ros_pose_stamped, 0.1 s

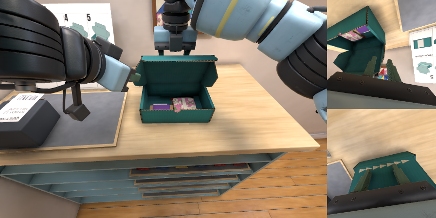R 615 -55 967, 0 0 -100, -3 -100 0, 60. L 529 68 1008, 74 -32 -60, 54 82 22, 30. Base. Head -3 46. Camera 233 -4 1180, 70 -4 -72, -5 -100 0
right_pose: {position: {x: 0.6148, y: -0.0546, z: 0.9673}, orientation: {x: 1.000, y: -0.017, z: 0.000, w: 0.002}}
right_gripper: {position: 0.0602}
left_pose: {position: {x: 0.5290, y: 0.0675, z: 1.0079}, orientation: {x: 0.302, y: 0.841, z: -0.030, w: 0.448}}
left_gripper: {position: 0.0303}
base: {forward: 0.0000, left: 0.0000, turn_left: 0.000}
head: {pan: -0.051, tilt: 0.800}

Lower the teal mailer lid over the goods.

right_pose: {position: {x: 0.6150, y: -0.0549, z: 0.9671}, orientation: {x: 1.000, y: -0.017, z: 0.000, w: 0.002}}
left_pose: {position: {x: 0.5427, y: 0.0608, z: 0.9969}, orientation: {x: 0.302, y: 0.840, z: -0.030, w: 0.449}}
base: {forward: 0.0000, left: -0.0001, turn_left: 0.000}
